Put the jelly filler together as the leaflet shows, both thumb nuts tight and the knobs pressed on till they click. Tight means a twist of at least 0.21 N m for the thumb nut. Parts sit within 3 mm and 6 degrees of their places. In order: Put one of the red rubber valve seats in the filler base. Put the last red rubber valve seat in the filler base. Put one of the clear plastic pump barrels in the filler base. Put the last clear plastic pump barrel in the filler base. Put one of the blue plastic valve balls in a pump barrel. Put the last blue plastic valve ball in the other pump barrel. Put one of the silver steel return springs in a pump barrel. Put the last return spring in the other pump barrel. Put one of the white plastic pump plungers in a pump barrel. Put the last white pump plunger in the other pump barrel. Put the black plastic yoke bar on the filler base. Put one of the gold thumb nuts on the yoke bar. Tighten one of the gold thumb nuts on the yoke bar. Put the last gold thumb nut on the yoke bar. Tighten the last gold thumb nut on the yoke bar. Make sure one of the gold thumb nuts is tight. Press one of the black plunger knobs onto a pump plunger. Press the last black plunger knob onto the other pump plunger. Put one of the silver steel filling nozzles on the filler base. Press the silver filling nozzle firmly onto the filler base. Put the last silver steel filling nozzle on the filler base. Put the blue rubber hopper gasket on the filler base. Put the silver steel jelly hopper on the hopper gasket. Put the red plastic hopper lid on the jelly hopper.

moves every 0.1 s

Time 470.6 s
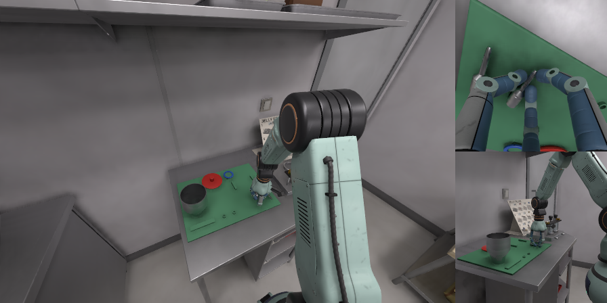C537 R537660364500600500406500465015t500486648i514508647m486508647e535529310

Rt500505499i496498499m504498499
Rt500507499i496498500
Rt500509497m504498500
Rt500510496i497497500
Rt500510495i496494499m503497500
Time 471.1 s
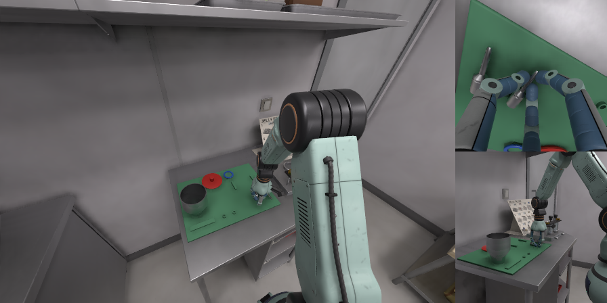C537 R537660364500600500406500465010t500489648i511509648m489508648e535529310

Rt500508495i496492497m503494498
Rt500506496i498495498m503493497
Rt500505496m502493497
hold
R500499500
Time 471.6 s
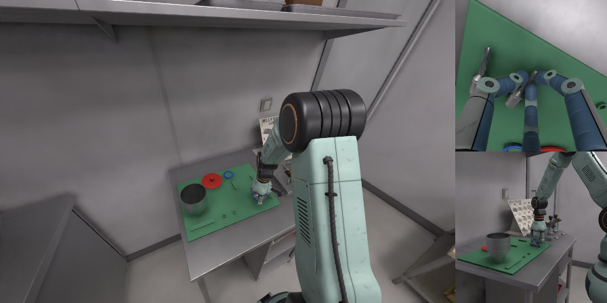C537 R537660364500600500406500465009t500487647i510507647m489506647e535529310

R500498500t500504499m500500499
R500497500t500506499m501500499
R500495501
R500493501t500508497m502498498
R500492500t500510496i498496498m502496498
